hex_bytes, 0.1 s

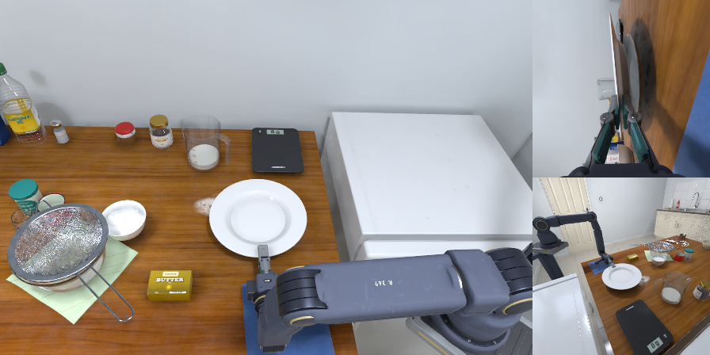R 40 832 509, -9 11 99, 1 99 -11, 3. Camera 884, 4 73 68, 100 -6 0

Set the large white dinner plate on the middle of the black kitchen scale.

83A7E6841800800800FF5
